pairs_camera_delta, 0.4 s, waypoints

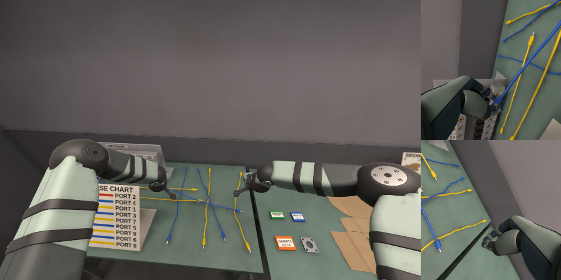R 175 227 665, 14 78 60, -7 -60 80, 0, tips 12 36 104, 14 44 105, 6 38 53, -8 36 47. L -257 235 728, -46 67 58, -17 57 -80, 3, tips 14 -27 105, 14 -48 106, 5 -38 53, -8 -36 47. Base. Camera 1594, 0 -82 -58

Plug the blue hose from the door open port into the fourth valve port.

R: position x=+0 y=+0 z=+0 grip=+1 thumb thumb_x=+1 thumb_y=+8 thumb_z=-4 index index_x=+1 index_y=-9 index_z=-4 middle middle_x=+0 middle_y=+0 middle_z=+0 ring ring_x=+0 ring_y=+0 ring_z=+0 | L: position x=-18 y=-13 z=+2 rotation rx=+0.1 ry=-0.1 rz=+2.0 grip=-3 thumb thumb_x=+2 thumb_y=-13 thumb_z=-4 index index_x=+2 index_y=+12 index_z=-5 middle middle_x=+0 middle_y=+0 middle_z=+0 ring ring_x=+0 ring_y=+1 ring_z=+1 | base forward=+0 left=+0 turn_left=+0.0
